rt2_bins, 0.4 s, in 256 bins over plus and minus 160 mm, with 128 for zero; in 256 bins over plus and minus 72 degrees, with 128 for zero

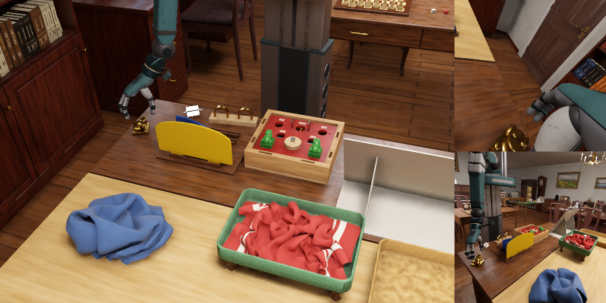R 521 -323 75, 11 9 -99, 67 -74 1, 71, tips 15 4 124, 21 90 126, 5 90 126. Base. Camera 1563 618 972, -68 -39 -62, -47 88 -5

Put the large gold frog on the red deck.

0 128 127 116 128 128 128 68 128 128 128 128 128 128 128 128 128 128 128 128
